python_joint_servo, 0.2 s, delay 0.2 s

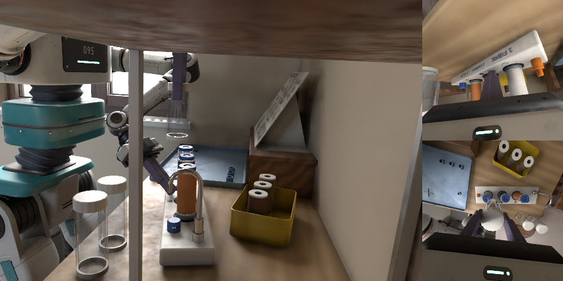R joints 108 12 -82 86 108 -103 -115, 423 -10 316, -1 -1 -100, 21 -98 0, 58. L joints 89 1 -131 122 -164 84 -51, 416 -32 57, 76 -24 -61, 30 95 0, 0. Torso joints 380. Base. Camera 707 -806 381, -23 95 -21, 97 24 5
right.servo_j([1.886, 0.215, -1.428, 1.503, 1.876, -1.801, -2.010])
right.gripper.move(0.058)
left.servo_j([1.558, 0.022, -2.291, 2.127, -2.858, 1.473, -0.890])
left.gripper.move(0.000)
torso.move(0.380)
base.move(0.000, 0.000, 0.000)

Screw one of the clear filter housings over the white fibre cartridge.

right.servo_j([1.858, 0.120, -1.418, 1.391, 1.827, -1.796, -2.382])
right.gripper.move(0.048)
left.servo_j([1.556, 0.024, -2.293, 2.122, -2.852, 1.463, -0.893])
